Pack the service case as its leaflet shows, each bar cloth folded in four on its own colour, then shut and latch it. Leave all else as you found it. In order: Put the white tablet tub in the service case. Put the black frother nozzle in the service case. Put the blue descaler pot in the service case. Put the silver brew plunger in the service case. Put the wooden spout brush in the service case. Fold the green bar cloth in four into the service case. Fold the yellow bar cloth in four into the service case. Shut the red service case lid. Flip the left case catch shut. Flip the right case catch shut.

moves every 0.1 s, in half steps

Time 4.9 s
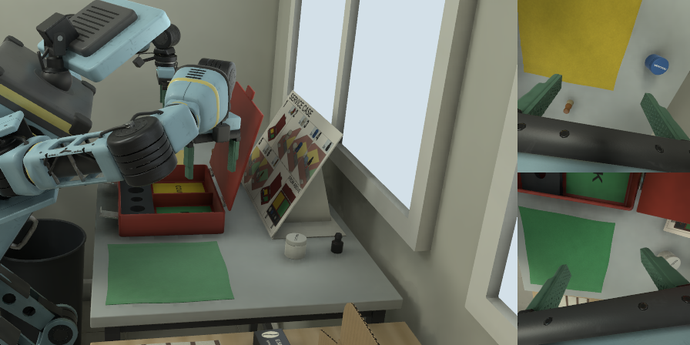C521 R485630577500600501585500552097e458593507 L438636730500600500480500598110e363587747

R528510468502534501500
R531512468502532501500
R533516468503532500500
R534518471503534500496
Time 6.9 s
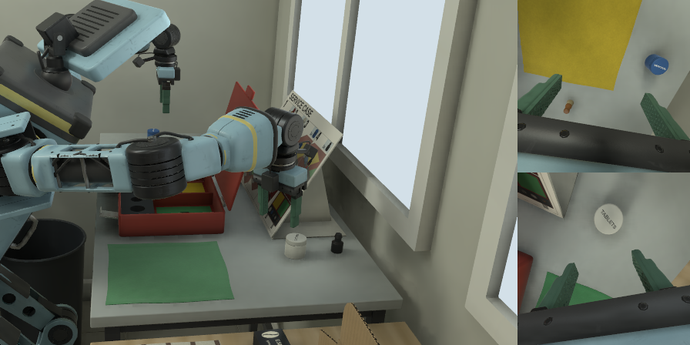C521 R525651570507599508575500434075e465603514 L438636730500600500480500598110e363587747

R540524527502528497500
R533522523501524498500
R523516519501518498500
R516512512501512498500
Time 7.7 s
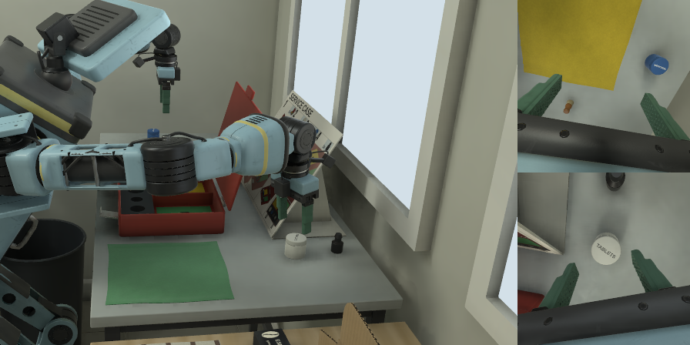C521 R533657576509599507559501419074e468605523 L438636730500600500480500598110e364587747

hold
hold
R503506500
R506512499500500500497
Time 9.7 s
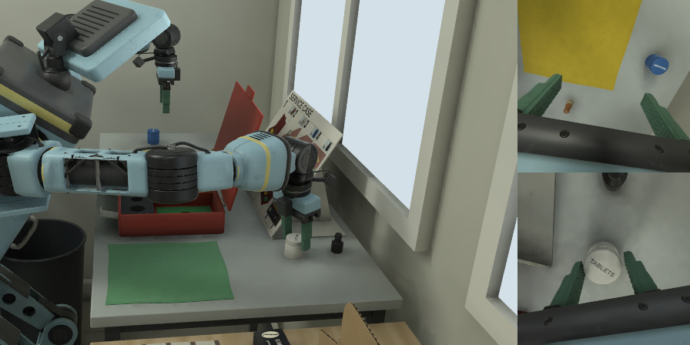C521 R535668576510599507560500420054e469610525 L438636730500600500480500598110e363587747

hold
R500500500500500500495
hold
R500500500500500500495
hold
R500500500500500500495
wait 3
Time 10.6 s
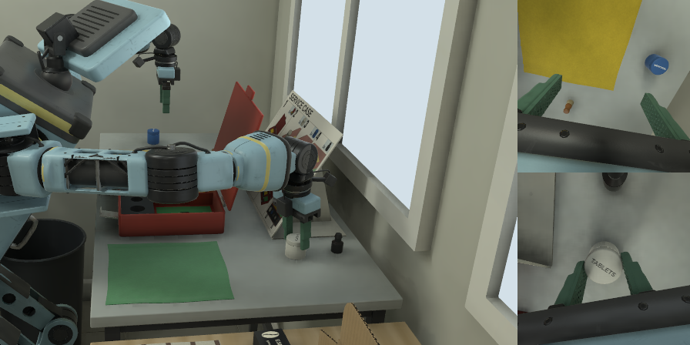C521 R535668576510599507560500420047e469610525 L438636730500600500480500598110e363587747

Re500512497
hold
R500500500e501520498
R497486500e501514498
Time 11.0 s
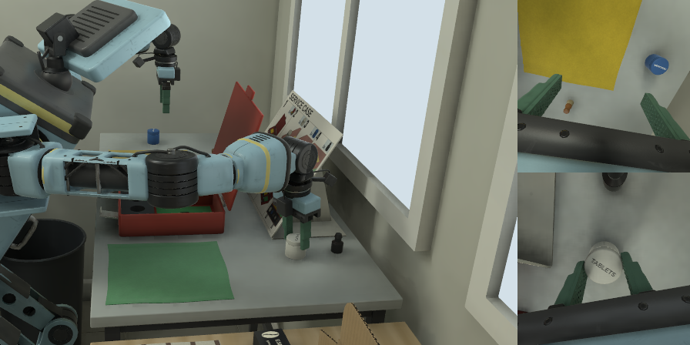C521 R535668576510599507560500420047e470613524 L438636730500600500480500598110e363587747

R496468499e498498496
R491452495e494486488
R482448491e491480480
R462452483500498500500e484478459
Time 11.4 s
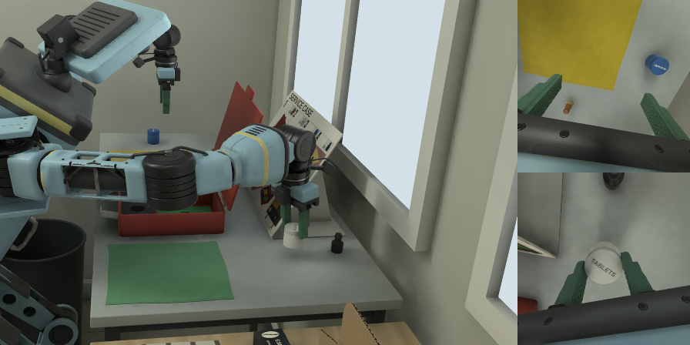C521 R533659575510599507560500420047e469611522 L438636730500600500480500598110e364588747

R443458478502494501500
R423472472500492503500
R413474471500492500500
R406482474500494500500
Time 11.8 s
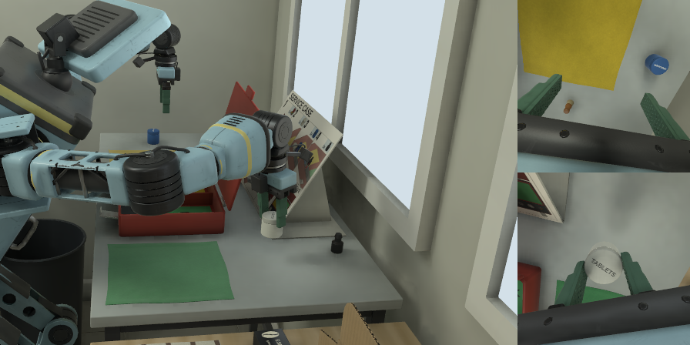C521 R518652570510599508564499423047e462608507 L438636730500600500480500598110e364587747

R405486481500492503500
R411486493500492503500
R415486507500492503500e476490469
R415488520499492502500e485486483
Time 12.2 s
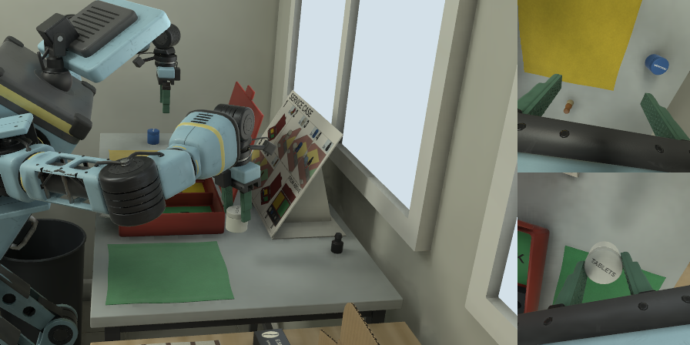C521 R498648568509599508568500427047e456607497 L438636730500600500480500598110e363587747

R414490531499492502500e492488491
R415492540502494501500
R417490549502494501500
R420492556499492502500
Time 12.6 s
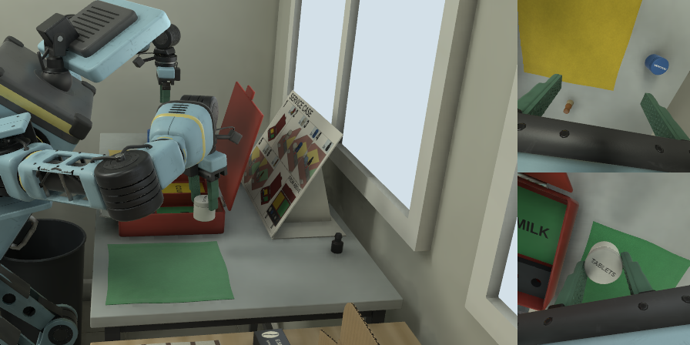C521 R480646576509599509572500430047e455604498 L438636730500600500480500598110e364587747

R424496560499492502500
R433498559502492501500
R440500560502492501500e523478549
R445500563500492500500
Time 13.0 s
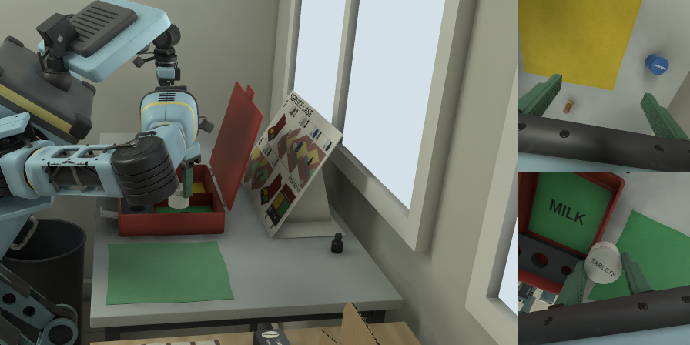C521 R465646589508599509576500435047e461601507 L438636730500600500480500598110e364587747

R445502569500492500500
R446502572502492501500
R447502573502492501500
R449502577500492500500
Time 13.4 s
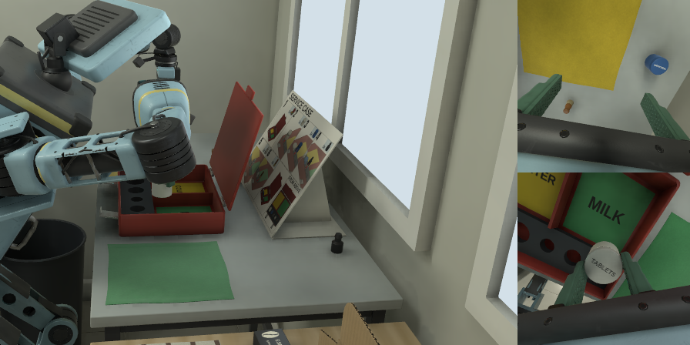C521 R453646604507599510579500439047e467597524 L438636730500600500480500598110e364587747

R455502582500492500500e514480595
R458502584500492500500e508482596
R458502582502492501500e502488594
R459502580502494501500e496490592
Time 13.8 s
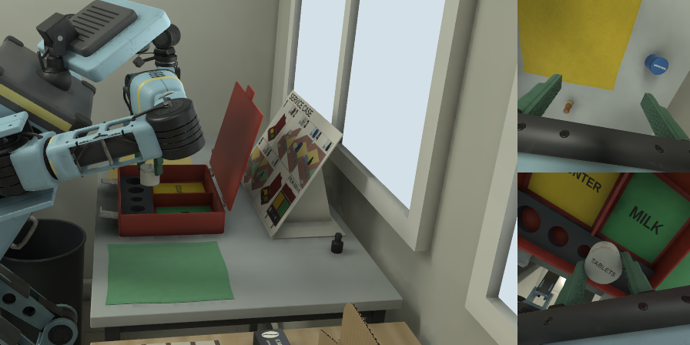C521 R443647622507599509583500444047e469593546 L438636730500600500480500598110e364587747

R464502581500496500500
R467502586501496498500
R469502590
R471504587
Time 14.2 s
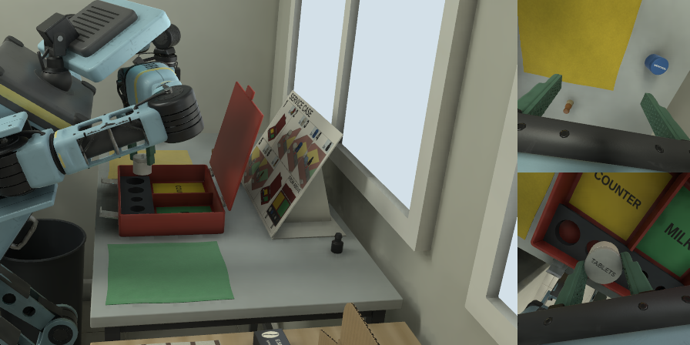C521 R436648641507599510584500446047e466592566 L438636730500600500480500598110e364587747

R475510580
R479520562
R482530542
R487534523
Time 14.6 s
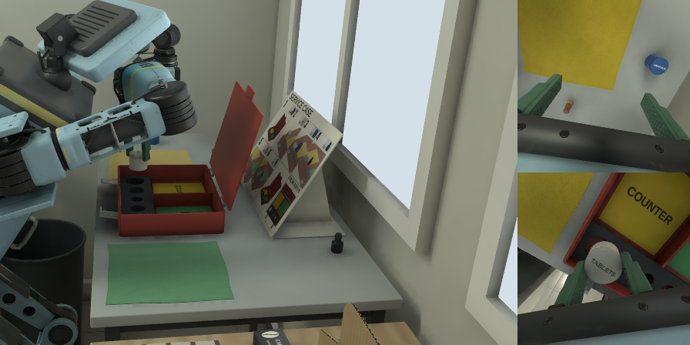C521 R431652655507599510584499446047e461594580 L438636730500600500480500598110e364587747

R490532513
R495520506
hold
hold
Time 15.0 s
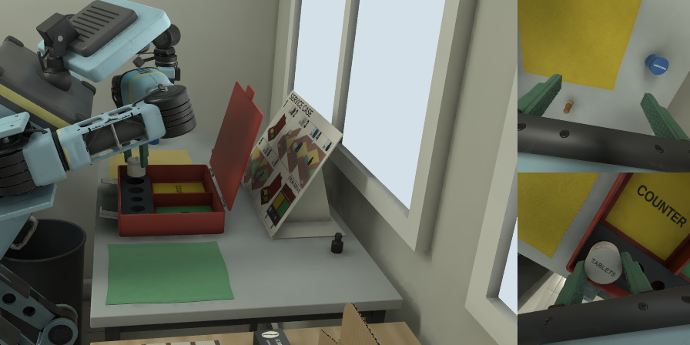C521 R430656657507599510584500446047e461596583 L438636730500600500480500598110e364587747

hold
R500500500
R498502499
R496506499
R494510498
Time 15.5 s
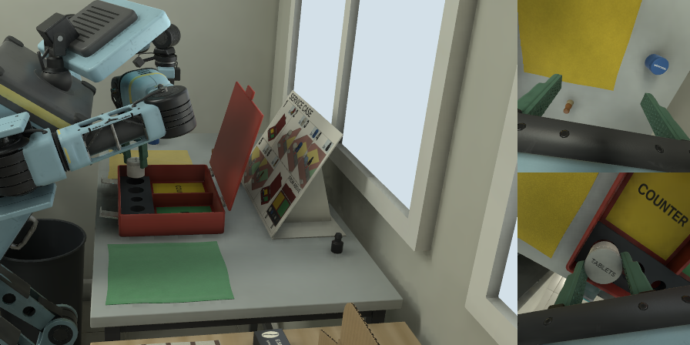C521 R429657657507599510584500446047e461597583 L438636730500600500480500598110e363587747

R494512498
R496510499
R497510500499500502500
R497510500
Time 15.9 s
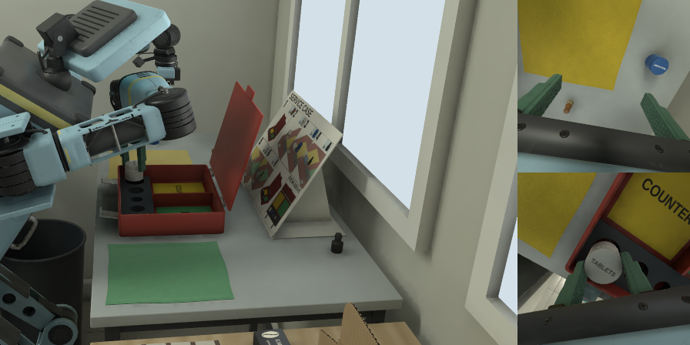C521 R428660656506599510584500446047e461598583 L438636730500600500480500598110e363587747

R500510500
R500512500
R498512499
R498510499
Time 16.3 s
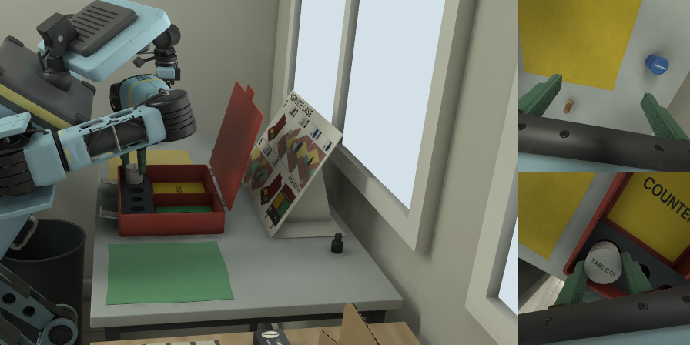C521 R428662657507599510584500446047e461599584 L438636730500600500480500598110e364587747

R500500500500500500500
R498498499
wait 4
R498500499
hold
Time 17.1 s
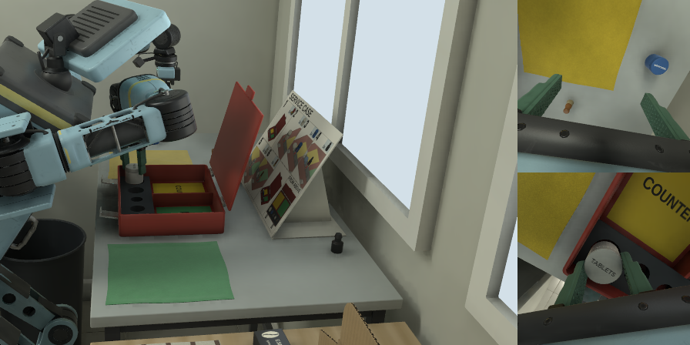C521 R428661656507599510584500446047e461599583 L438636730500600500480500598110e363587747

hold
R500502500
R501506498
R501510498
R498514499
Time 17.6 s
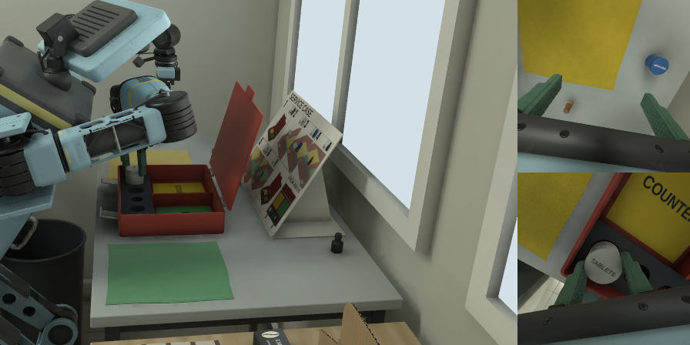C521 R429663656507599510584500446047e462599583 L438636730500600500480500598110e363587747

R497512500
R497512500
R497510500
R498508499
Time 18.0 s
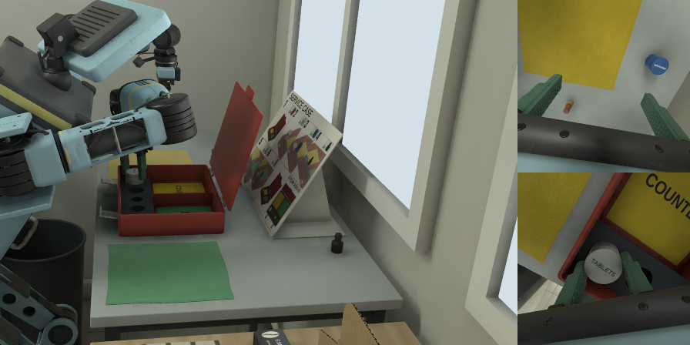C521 R429665656507599510584500446047e462601584 L438636730500600500480500598110e364587747

R498506499
R497506500
R497506500
hold
R498504499
hold
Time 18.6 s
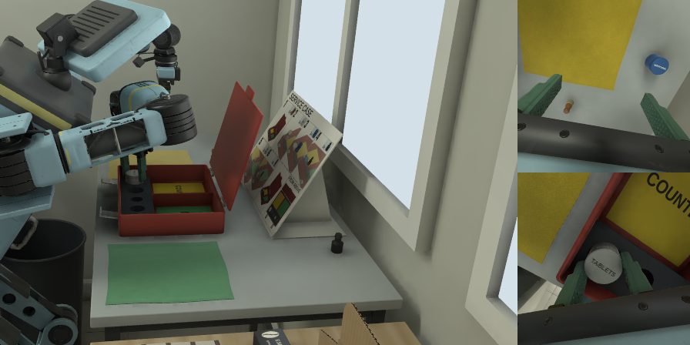C521 R429666656507599510584500446047e462601584 L438636730500600500480500598110e364587747

hold
R498504499499500502514
R497502498499500502506
hold
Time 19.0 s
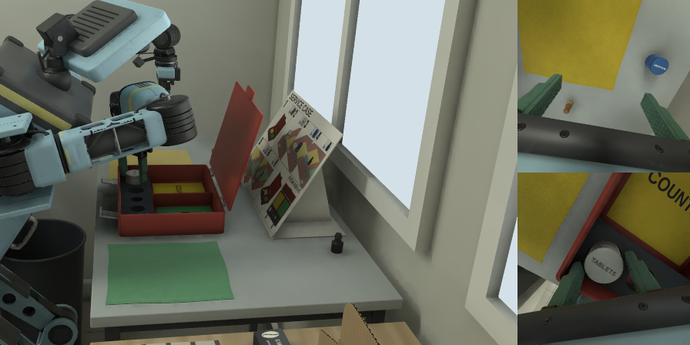C521 R428667656506599510584500446053e462602584 L438636730500600500480500598110e363587747

hold
hold
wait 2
R502484501
R504468501
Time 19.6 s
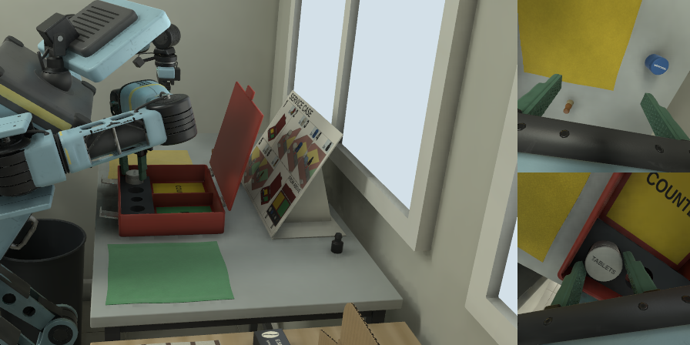C521 R428664656506599510584500446053e462601584 L438636730500600500480500598110e363587747

R508448499
R513436490501500498500
R522438469
R531448451503502500503
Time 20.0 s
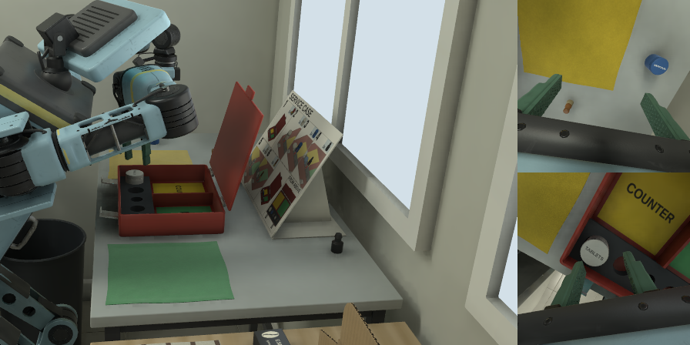C521 R432652652507599510584500446053e462595579 L438636730501600500480500598110e363587747

R538464436504504498500
R539476426504506498497
R536484416504506498500
R537488412504506495497
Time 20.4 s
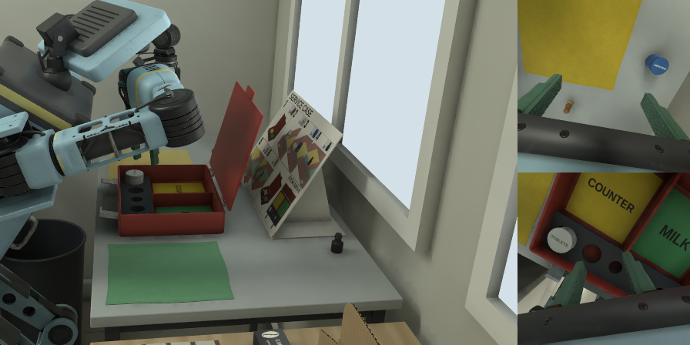C521 R440646635509599514582501442050e467593560 L438636730501600500480500598110e363587747

R541492410504506495500e509498395
R543496411504506498500e502502392
R544498415504506498500
R548500421504508495500
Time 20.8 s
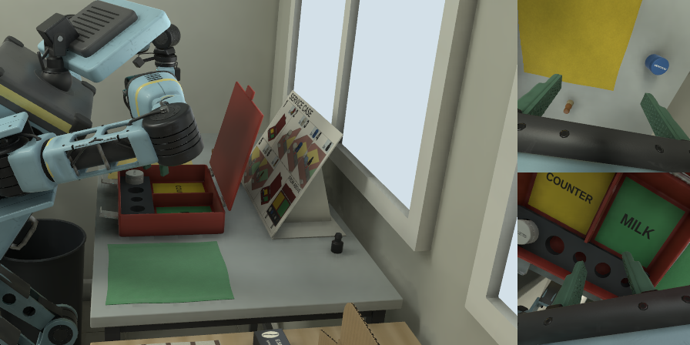C521 R450645616513598517579501439050e468594536 L438636730501600500480500598110e363587747

R552500421504508495503
R556502420504506495497
R561502421504506495500
R563502425504506495496
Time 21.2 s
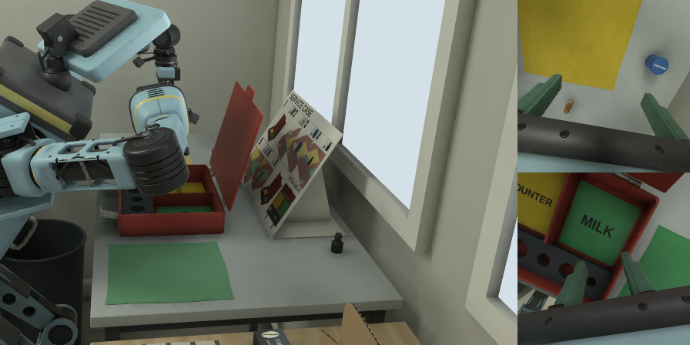C521 R462646599517596520576500435047e464600514 L438636730501600500480500598110e363587747

R564502429504508495500e463524415
R568502431504508495500e460518425
R568500437504506495500
R569500442505506497500
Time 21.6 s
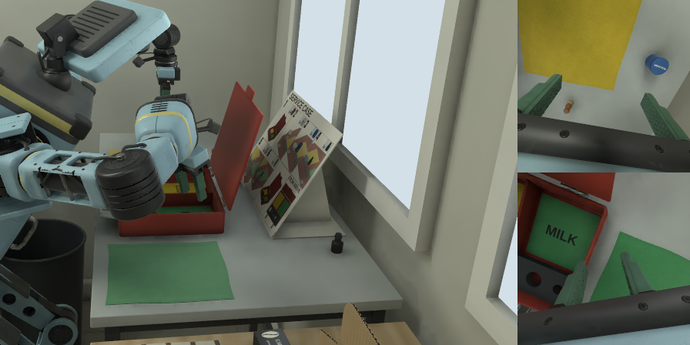C521 R477646584521595523573500431047e455605498 L438636730501600500480500598110e363587747

R570502451507508495503
R572506460505508494497
R579506468505506494500
R585506473505506494500e497508495
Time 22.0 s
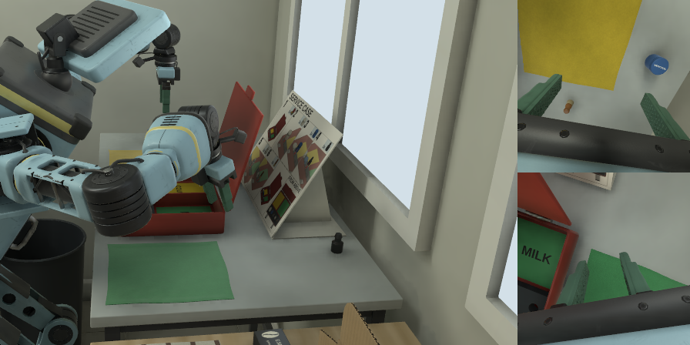C521 R494647576526593526569501428044e451609491 L438636730501600500480500598110e363587747

R591508475505508494500e502504501
R594510478506508492500
R596512482506506492500
R597510488506506492496
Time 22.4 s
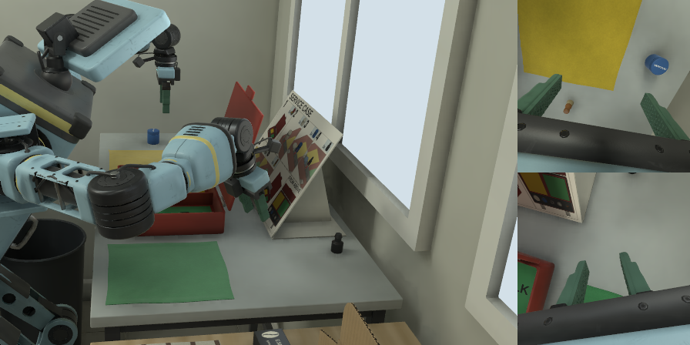C521 R514649571531591528565501424043e453611492 L438636730500600500480500598110e364587747

R595510496506506492500
R593510505505506494500
R590514513502504494500
R586518520e538500558
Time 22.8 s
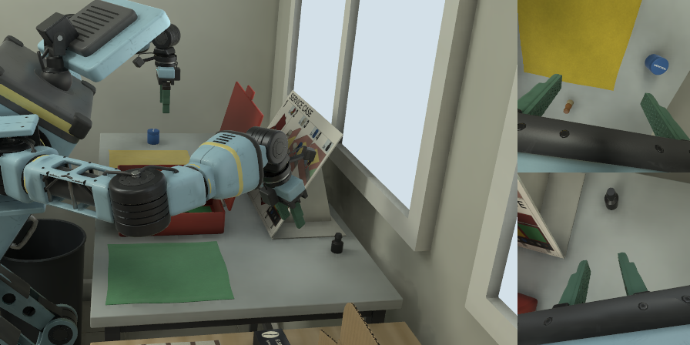C521 R534652572535589529563501422040e459614501 L438636730500600500480500598110e363587747

R584518526
R580516531
R571518533
R561514533
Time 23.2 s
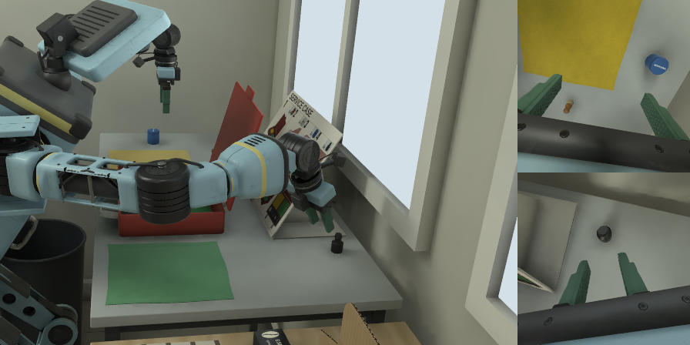C521 R551656578536589529563500422040e467615516 L438636730500600500480500598110e364587747

R544510528
R529506521
R513502513
R503500505
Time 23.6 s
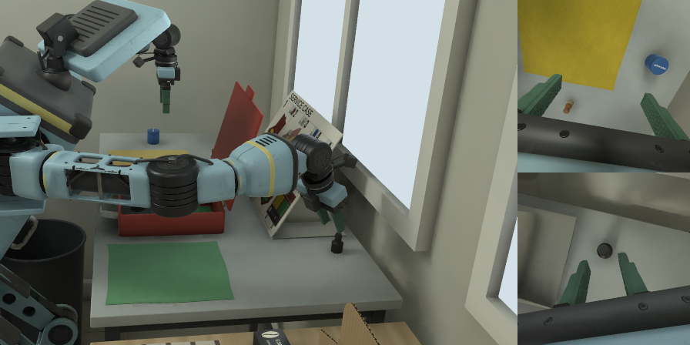C521 R556658581536589529563500422040e470616525 L438636730500600500480500598110e364587747

hold
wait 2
L499500502
L497500508
L494500511501498498500e490500500
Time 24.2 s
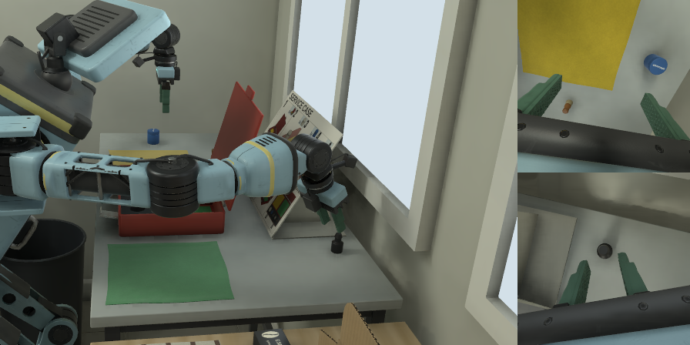C521 R556658581536588529563500422040e470616525 L438636731501600500480500598110e363588747

L493500515501496498500e486498499
L491498518501496498500e484502500
L487500523504496498500e482504501
L484502526504496498500e479504501
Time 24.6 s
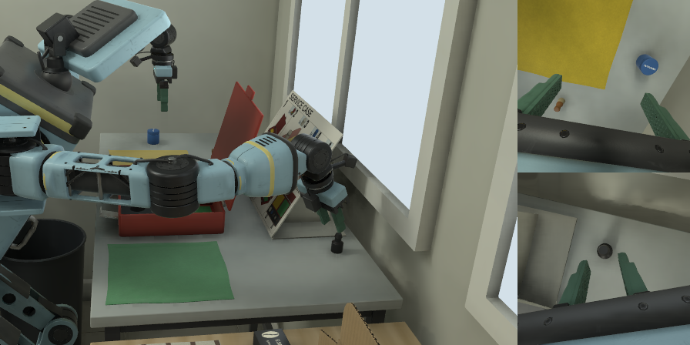C521 R556658581536588529563500422040e470616525 L435636736502600503477498597110e360588747

L483502528501494498500e476506501
L482502532502494497500e476510501
L481504533502494497500e472510500
L479506532501494498500e473512502
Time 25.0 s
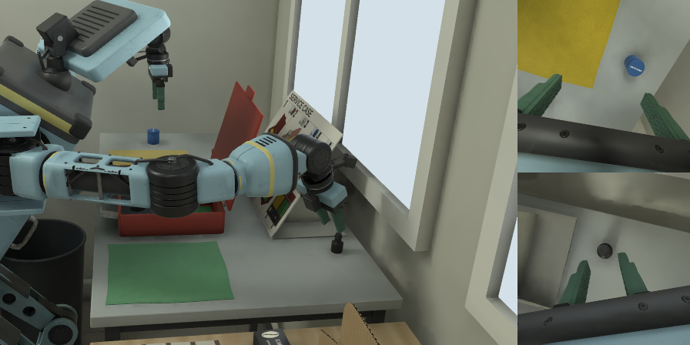C521 R556658581536588529563500422040e470616525 L431637742504600504472498596110e354590747

L477508533501494498500e473514502
L477512533502496497500e472516500
L478514531502496497500e473522502
L480516528501496498500
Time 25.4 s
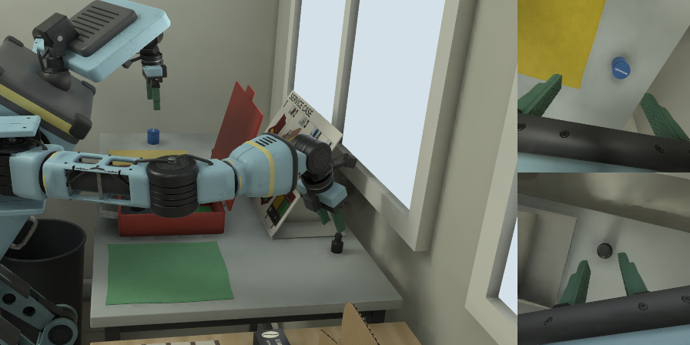C521 R556658581536588529563500422040e470616525 L427639748506600505469497595110e348594748

L482518526498496499500
L483520525e478524503
L483520522500498497500e482530503
L487522520e485528503
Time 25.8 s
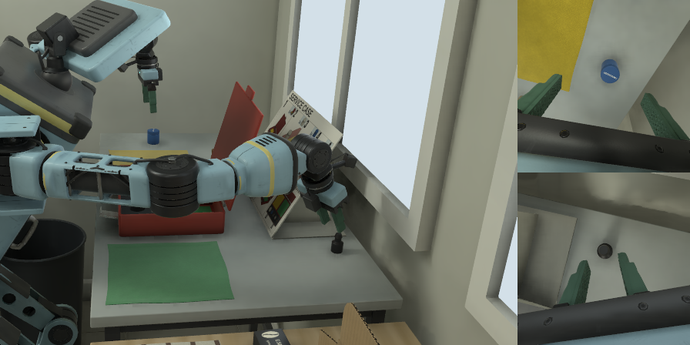C521 R556658581536588529563500422040e470616525 L423643754508600504467499594110e343599748

L490524515500500497500e489532504
L493524512498502499500e492528504
L495524509e495526503
L497522510500502500500e495526503
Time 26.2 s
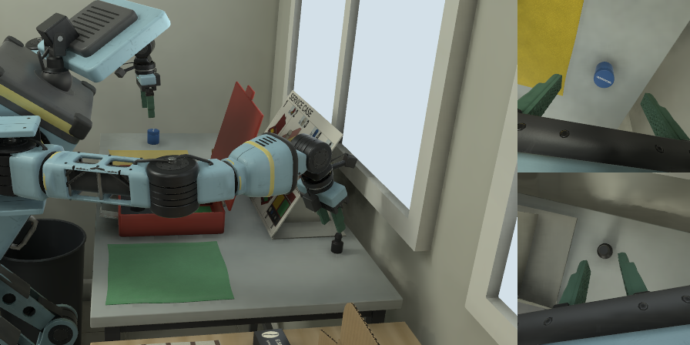C521 R556658581536588529563500422040e470616525 L422649757509600503468500595110e341605749

L499522507501504498500e498524503
L503520505501504498500e502524504
L503518502498504499500e505522504
L506516502500504500500e505520504
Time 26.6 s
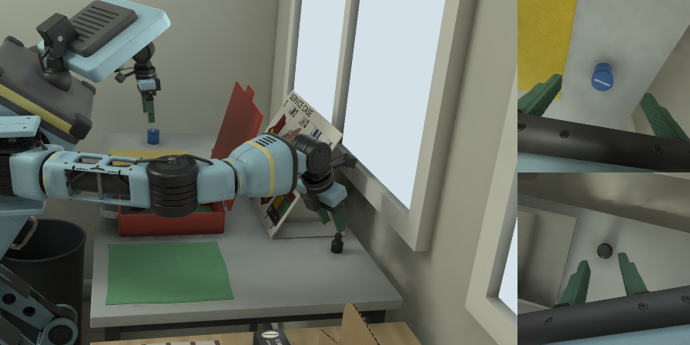C521 R556658581536588529563500422040e470616525 L422653758510599502471501596110e341610750

L506516502500506500500e505518504
L506514499e503514502
L506510499501504498500e502508501
L506510499e503512502
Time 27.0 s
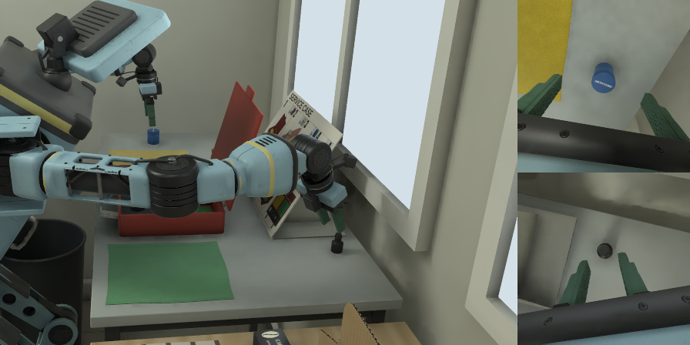C521 R556658581536588529563500422040e470616525 L423656758511599503474500597110e342613750

L504506501500502500500
L504504501500502500500
L503504500
L501502498500502500500
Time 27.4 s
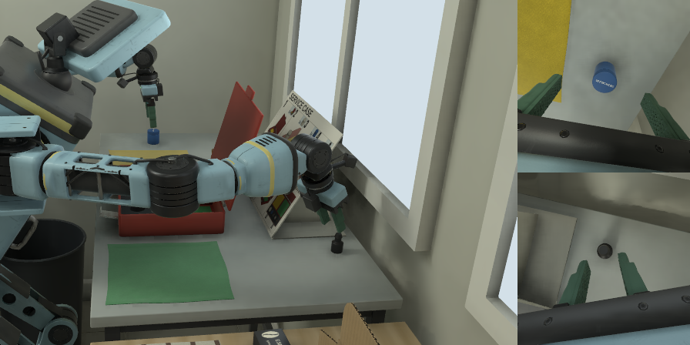C521 R556658581536588529563500422040e470616525 L424657758511599503475500597110e343615751

L500502500
hold
hold
R503504502 L502504501500500500495
R506510505500500500503 L500512503
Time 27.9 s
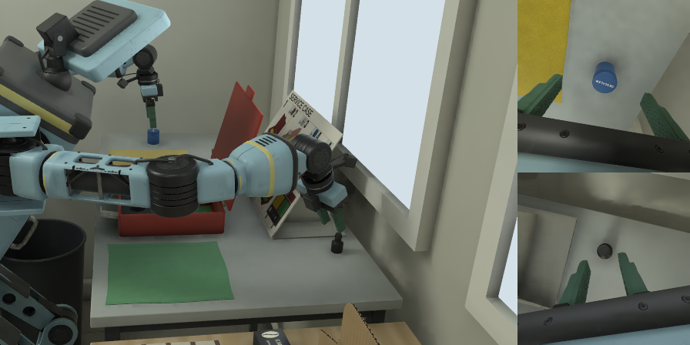C521 R556658581536588529563500422040e470616526 L424657758511599502476500597105e343615751

R509516505 L502520504500500500495
R509522505 L505524504
R509526507 L507528501500500500495
R512528507500502500497 L506530499
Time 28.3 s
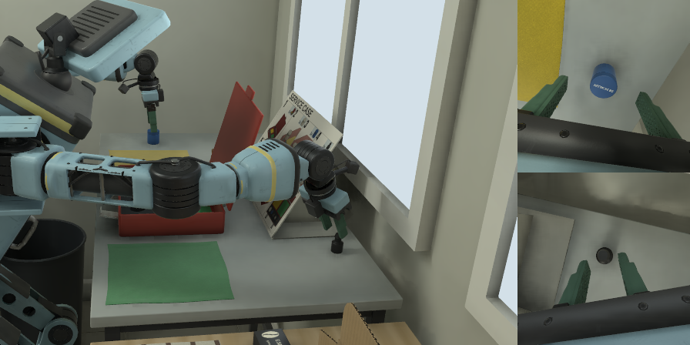C521 R558662582536589529563500422043e471618529 L425662759511599502476500597095e344615751

R511526509 L504528501500500500495
R509522507500500500500 L504522501
R506514505 L502516501500500500495
R505508504 L500510500
